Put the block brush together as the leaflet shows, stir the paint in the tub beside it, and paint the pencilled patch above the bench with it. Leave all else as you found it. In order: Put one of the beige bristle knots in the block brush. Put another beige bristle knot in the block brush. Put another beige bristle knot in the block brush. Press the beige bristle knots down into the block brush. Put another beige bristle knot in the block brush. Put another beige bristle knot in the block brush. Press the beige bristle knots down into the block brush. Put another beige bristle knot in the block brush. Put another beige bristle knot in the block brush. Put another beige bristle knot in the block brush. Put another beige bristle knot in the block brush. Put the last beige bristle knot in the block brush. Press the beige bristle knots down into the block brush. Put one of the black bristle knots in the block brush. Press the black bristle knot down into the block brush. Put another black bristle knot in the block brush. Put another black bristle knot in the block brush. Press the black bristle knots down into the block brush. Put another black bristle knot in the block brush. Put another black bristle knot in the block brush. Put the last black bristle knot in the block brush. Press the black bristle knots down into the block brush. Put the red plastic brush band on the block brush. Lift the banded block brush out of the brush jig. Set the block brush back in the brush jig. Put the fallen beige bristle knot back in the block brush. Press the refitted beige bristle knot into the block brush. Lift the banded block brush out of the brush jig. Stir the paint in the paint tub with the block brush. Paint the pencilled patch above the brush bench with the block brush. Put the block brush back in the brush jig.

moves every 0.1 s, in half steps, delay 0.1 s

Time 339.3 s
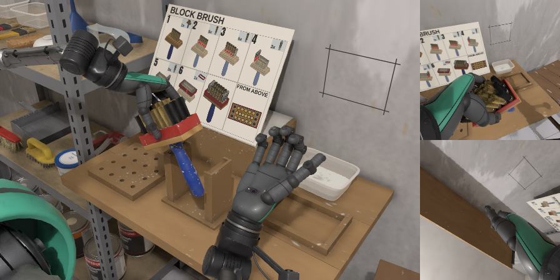C532 R523582386501400501563501578000t565596579i523580605m504584611r487579606l468569591e501614288 L476604436541585467438499421055t515490624i521420625m504420625r488420622l473412609e364583463

L481488494476502473500
L479488497476502471500t501480497r500504499
L480486499478500471500
L480486501478500471500
L482488500476500471500e444520489
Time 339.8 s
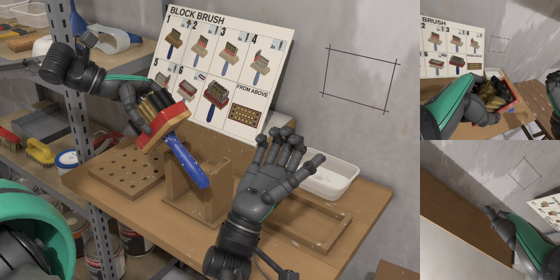C532 R523583386501400501563501578000t565596579i523580605m504584611r487579606l468569591e501614288 L472600435562560450438500422055t514490624i521420625m504420625r488420621l473412609e346593463

L482488502476500471500
L482488504476500471500
L481490509476500471500
L481490511478500471500t502481498r500503500
L483492512478500471500
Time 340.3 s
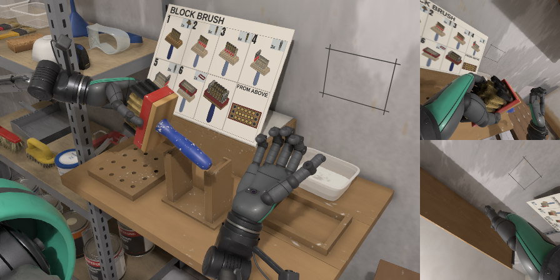C532 R523583386501400501563501578000t565596579i523580605m504584611r487579606l468569591e500614288 L467596436574530440438499422055t514490624i521420625m504420625r488420621l473412609e334599459

L485494512476500471500
L486496514476500471500
L486496516478500473500
L491498511487500481500
L497500504495500493500
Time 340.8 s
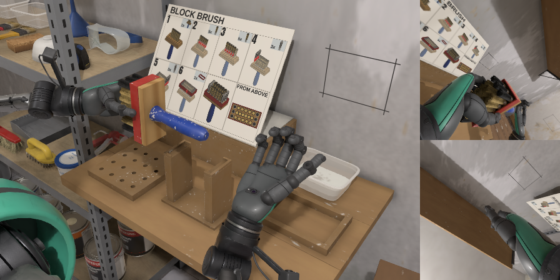C532 R523583386501400501563501578000t565596579i523580605m504584611r487579606l468569591e500614288 L464594440578502437437499422055t515490624i521420625m504420625r487420622l473412609e329607455

hold
hold
hold
R482502518
R465504537
R456506548
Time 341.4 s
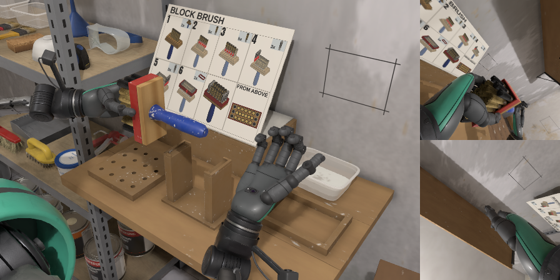C532 R521583388501400501563501578000t565596579i523580605m504584611r487579606l468569591e499618291 L464594440578501437437500422055t515490624i521420625m504420625r487420622l473412609e328609454

R456504548
R456502548
R456502548e492538545
R451500545
R447500543
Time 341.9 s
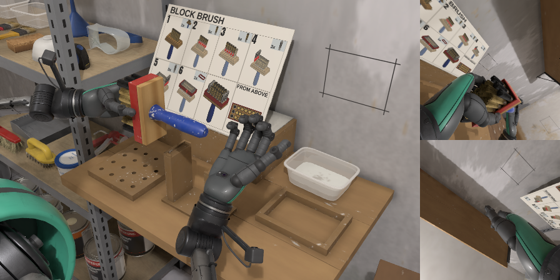C532 R511584400501400500563501578000t565596579i523580605m504584611r487579606l468569591e497629300 L464594440578501437437500422055t515490624i521420625m504420625r487420622l473412609e328609454

R447498541
R449500539
R452500537 L500498498
R456500534
R463498529
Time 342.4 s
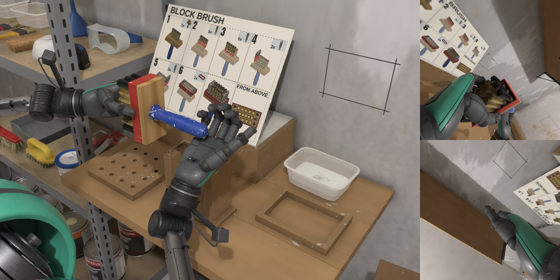C532 R497584412501400500563501578000t565596579i523580605m504584611r487579606l468569591e491639315 L464594440578501437437500422055t515490624i521420625m504420625r487420622l473412609e328609454

R472498520
R485500510
hold
hold
hold
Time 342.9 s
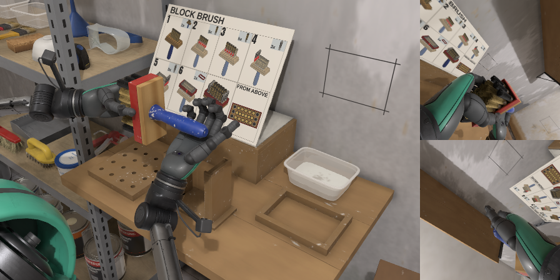C532 R492584416501400501563501578000t565596579i523580605m504584611r487579606l468569591e489641318 L464594440578501437437500422055t515490624i521420625m504420625r487420622l473412609e328609454

R495492495
R493486491i500492497m500491496r500492496l501493496
Ri500487493m500485492r500486492l501489493 Lt503481498m500505499r500504499
Ri500487493m500486492r500487492l501490493
R500498500i499489492m500487491r501488491l501491492
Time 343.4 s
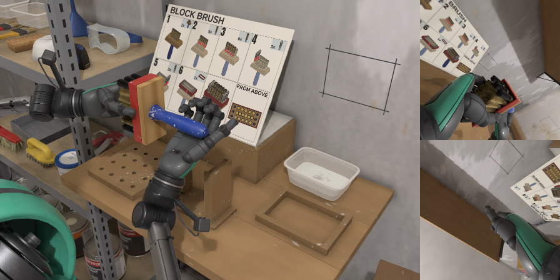C532 R491582415501400501563501578000t565596579i523569598m504571604r487567599l469559585e489641317 L464594440578501437437500422055t516490624i521420625m504420625r487420621l473412609e328609454

Ri499490491m500489490r501490490l501492492
Ri500492490m500490489r500491490l501493491
Ri500493490m501492489r500493489l500501501
Ri500495490m501494489r500494489 Lt501480498
Ri500494490m500493488r500494489
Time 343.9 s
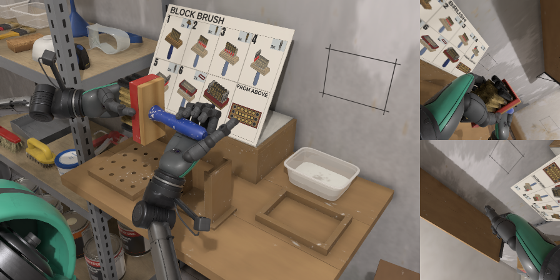C532 R491582415501400501563501578000t565596579i522557585m505558589r488554585l471553579e489641317 L464594440578501437437500422055t516490624i521420625m504420625r487420621l473412609e328609454

Ri500494489m500493488r500494489l500501501
Ri500494489m500494488r500499500
Ri500497495m500497495r501500500l500499499
Ri501500500m500501500r500500499
Ri500500499m500500499r500500499l500498498 Lt501485499i500507500m500504500r500502500l500499500
